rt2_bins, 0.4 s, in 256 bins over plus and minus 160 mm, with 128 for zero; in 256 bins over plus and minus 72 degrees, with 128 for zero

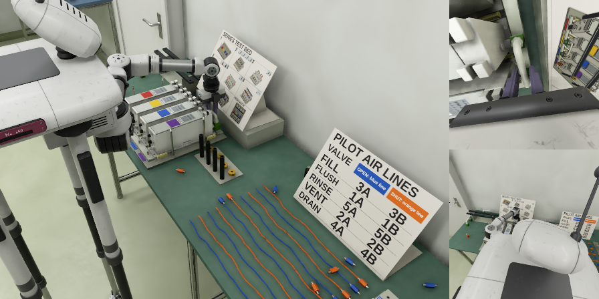R 738 202 92, 0 0 -100, 100 -1 0, 22. Base. Camera -15 -1045 1082, 42 64 -64, 84 -55 1

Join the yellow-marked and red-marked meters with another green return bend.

0 128 128 166 128 128 127 205 128 128 128
